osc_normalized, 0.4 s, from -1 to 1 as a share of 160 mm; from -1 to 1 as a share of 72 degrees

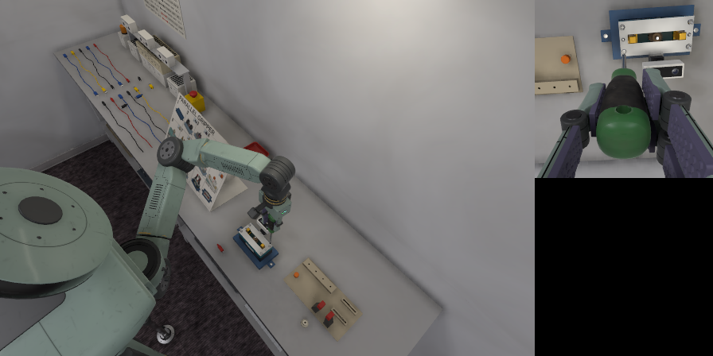R 590 -146 253, 0 0 -100, 18 98 0, 30. Base. Camera 232 -424 1094, 45 39 -81, 68 -73 3

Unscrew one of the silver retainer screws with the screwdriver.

[0.000, -0.002, -0.086, 0.000, 0.000, 0.000, 0.99, 0.000, 0.000, 0.000]
